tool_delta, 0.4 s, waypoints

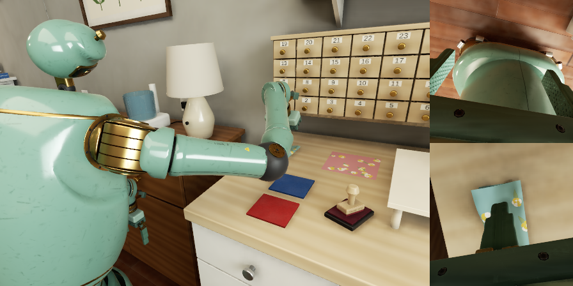R 238 358 887, 30 87 39, 80 -1 -60, 0. L -369 677 793, 0 100 0, 81 0 -58, 110. Camera 1212, -3 37 93, 100 9 0

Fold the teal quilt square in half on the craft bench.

R498495496499499500501 L500500499500500500500
